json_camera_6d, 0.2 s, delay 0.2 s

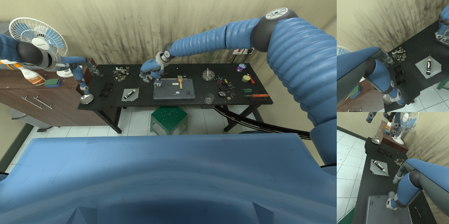R -129 -224 866, 0 51 86, -90 -37 21, 21, tips 29 40 179, 32 102 178, 11 70 118, -19 64 105. L -511 -201 737, 0 52 86, 2 86 -52, 146, tips 26 11 198, 42 -161 200, 11 -161 200, -18 -64 106. Camera 1487, 0 -51 -86
{"right": {"position": [-0.129, -0.224, 0.866], "rotation": [-0.426, 0.779, -0.459, -0.904, -0.369, 0.213], "gripper": 0.021, "thumb": [0.029, 0.040, 0.179], "index": [0.032, 0.102, 0.178], "middle": [0.011, 0.070, 0.118], "ring": [-0.019, 0.064, 0.105]}, "left": {"position": [-0.511, -0.201, 0.737], "rotation": [1.000, -0.015, 0.008, 0.017, 0.857, -0.515], "gripper": 0.146, "thumb": [0.026, 0.011, 0.198], "index": [0.042, -0.161, 0.200], "middle": [0.011, -0.161, 0.200], "ring": [-0.018, -0.064, 0.106]}}

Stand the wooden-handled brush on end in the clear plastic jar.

{"right": {"position": [-0.083, -0.235, 0.870], "rotation": [-0.343, 0.807, -0.480, -0.939, -0.298, 0.170], "gripper": 0.015, "thumb": [0.029, 0.047, 0.176], "index": [0.031, 0.103, 0.179], "middle": [0.011, 0.070, 0.120], "ring": [-0.019, 0.064, 0.107]}, "left": {"position": [-0.511, -0.201, 0.737], "rotation": [1.000, -0.015, 0.009, 0.018, 0.857, -0.516], "gripper": 0.146, "thumb": [0.026, 0.010, 0.198], "index": [0.042, -0.161, 0.200], "middle": [0.011, -0.161, 0.200], "ring": [-0.018, -0.064, 0.106]}}
